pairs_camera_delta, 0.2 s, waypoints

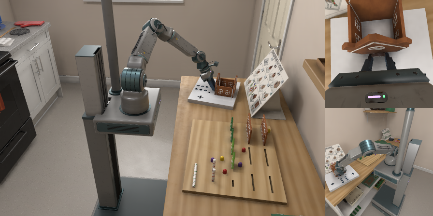R 334 -136 1912, 49 81 33, -35 52 -78, 33. Base. Camera 984, -1 -84 -55

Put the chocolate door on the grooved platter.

position x=+0 y=+0 z=+0 rotation rx=+0.1 ry=+0.0 rz=+0.0 grip=+14 | base forward=+0 left=+0 turn_left=+0.0
